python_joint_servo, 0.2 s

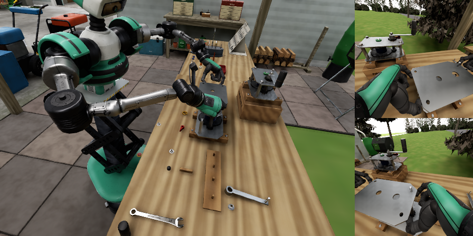R joints 87 47 -78 92 -89 43 -135, 596 -55 1023, -12 63 -77, 98 18 0, 39, tips 15 10 115, 15 84 116, 6 44 74, -10 40 66, -22 39 59. L joints 97 67 -91 113 71 -40 79, 562 152 1026, 11 -63 -77, -98 -18 1, 41, tips 14 -9 117, 15 -86 119, 6 -44 74, -10 -40 66, -21 -39 60. Torso joints 255. Base. Camera 662 -687 1447, -24 74 -62, 93 35 5
right.servo_j([1.512, 0.818, -1.369, 1.603, -1.549, 0.748, -2.363])
right.gripper.move(0.039)
right.move_thumb(0.015, 0.010, 0.115)
right.move_index(0.015, 0.084, 0.116)
right.move_middle(0.006, 0.044, 0.074)
right.move_ring(-0.010, 0.040, 0.066)
right.move_little(-0.022, 0.039, 0.059)
left.servo_j([1.690, 1.175, -1.596, 1.965, 1.235, -0.691, 1.375])
left.gripper.move(0.041)
left.move_thumb(0.014, -0.009, 0.117)
left.move_index(0.015, -0.086, 0.119)
left.move_middle(0.006, -0.044, 0.074)
left.move_ring(-0.010, -0.040, 0.066)
left.move_little(-0.021, -0.039, 0.060)
torso.move(0.255)
base.move(0.000, 0.000, 0.000)

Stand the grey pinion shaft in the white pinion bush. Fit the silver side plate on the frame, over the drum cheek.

right.servo_j([1.510, 0.820, -1.347, 1.564, -1.502, 0.766, -2.434])
right.gripper.move(0.038)
right.move_thumb(0.016, 0.011, 0.115)
right.move_index(0.017, 0.083, 0.115)
left.servo_j([1.724, 1.115, -1.620, 1.935, 1.211, -0.693, 1.422])
left.gripper.move(0.043)
left.move_thumb(0.017, -0.008, 0.116)
left.move_index(0.017, -0.088, 0.119)
torso.move(0.253)
